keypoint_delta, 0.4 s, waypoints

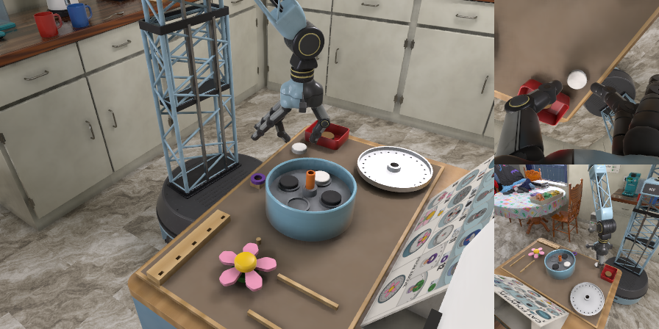R 125 606 990, 0 100 0, -99 0 13, 52, tips 0 -39 176, 30 124 157, 0 36 178, -30 122 159. Camera 666, -2 58 82, 100 4 0

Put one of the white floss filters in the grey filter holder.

R499510501500500502500500498t500500500i500500500r500504496
